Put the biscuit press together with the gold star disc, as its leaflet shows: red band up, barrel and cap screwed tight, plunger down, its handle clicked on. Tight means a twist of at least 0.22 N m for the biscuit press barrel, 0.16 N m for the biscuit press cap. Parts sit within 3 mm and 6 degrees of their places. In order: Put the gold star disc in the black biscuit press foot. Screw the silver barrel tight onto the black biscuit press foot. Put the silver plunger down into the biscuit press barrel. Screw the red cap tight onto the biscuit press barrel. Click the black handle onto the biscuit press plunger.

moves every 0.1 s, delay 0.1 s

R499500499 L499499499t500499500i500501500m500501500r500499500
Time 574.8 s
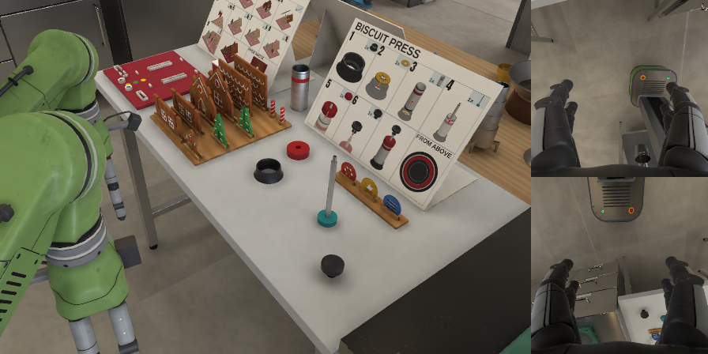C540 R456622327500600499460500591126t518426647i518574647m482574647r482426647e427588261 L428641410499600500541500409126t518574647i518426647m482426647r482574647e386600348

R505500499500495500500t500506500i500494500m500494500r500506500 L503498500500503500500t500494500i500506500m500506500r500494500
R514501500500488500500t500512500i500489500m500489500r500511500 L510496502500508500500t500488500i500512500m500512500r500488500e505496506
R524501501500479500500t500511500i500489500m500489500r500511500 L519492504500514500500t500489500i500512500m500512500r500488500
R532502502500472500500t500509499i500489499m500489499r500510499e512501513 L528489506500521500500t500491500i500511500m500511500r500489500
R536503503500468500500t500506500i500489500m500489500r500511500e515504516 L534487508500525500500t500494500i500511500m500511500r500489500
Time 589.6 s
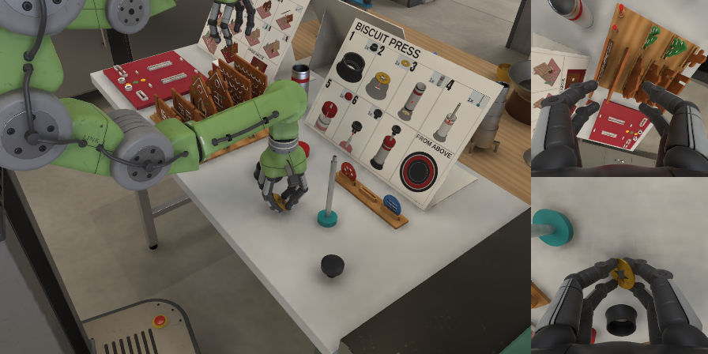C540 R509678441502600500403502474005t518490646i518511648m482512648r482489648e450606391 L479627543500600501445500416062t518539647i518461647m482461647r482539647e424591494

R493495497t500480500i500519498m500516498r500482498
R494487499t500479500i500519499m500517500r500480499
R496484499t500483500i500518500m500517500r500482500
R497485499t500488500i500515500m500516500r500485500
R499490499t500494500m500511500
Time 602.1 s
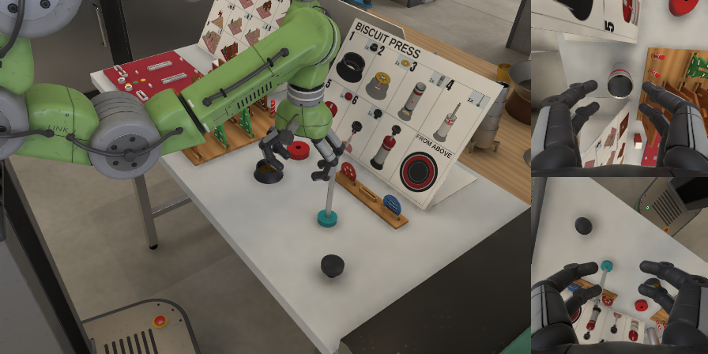C540 R517636418500600500408500538052t519466633i518534634m482534633r482466633e450595385 L524642546499600501420500440062t518539647i518461647m482461647r482539647e457578506

R507494494
hold
R499499499
hold
hold
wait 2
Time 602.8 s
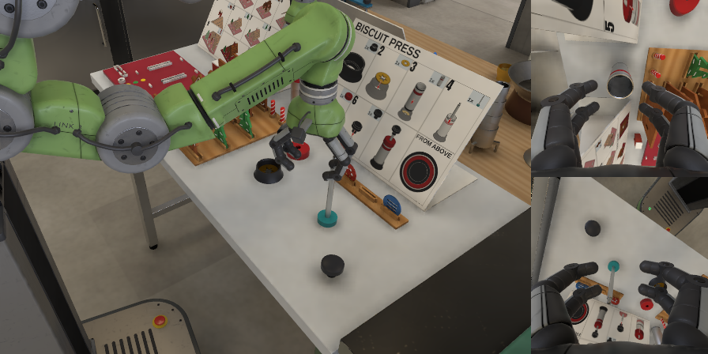C540 R520634416500600499408500539052t519466633i518534634m482534633r482466633e453593386 L524642545500600501420501440062t518539647i518461647m482461647r482539647e457578505

L499499500
hold
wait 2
L498506498
L498514497
L498520497
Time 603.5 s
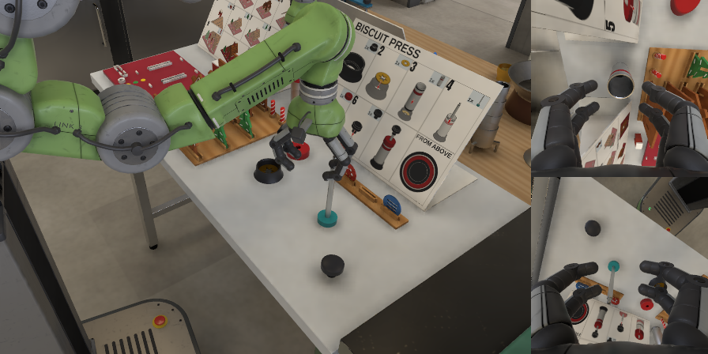C540 R520634416500600499408500539052t519466633i518534634m482534633r482466633e453593386 L524643546500600501420500440062t518539647i518461647m482461647r482539647e457579505

L498522498
Re499493500 L499520498e501503500
L500515499e504502502
L499507499
hold
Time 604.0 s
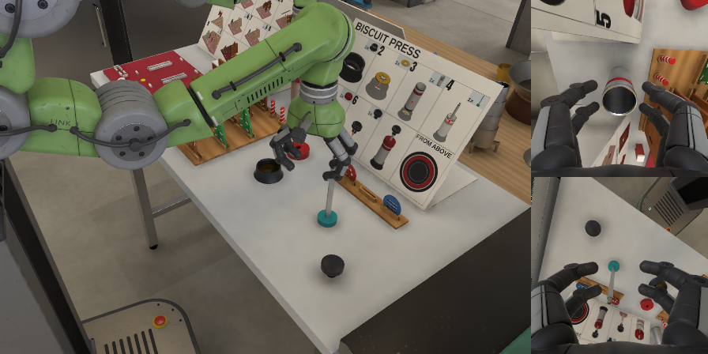C540 R520634416500600499408500539052t519466633i518534634m482534633r482466633e453591386 L524654545499600501420500440062t518539647i518461647m482461647r482539647e457581505

hold
R499500499
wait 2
Lt500494500i500506500m500506500r500494500
Lt500489500i500511500m500511500r500489500
L499499499t500488500i500512500m500512500r500488500
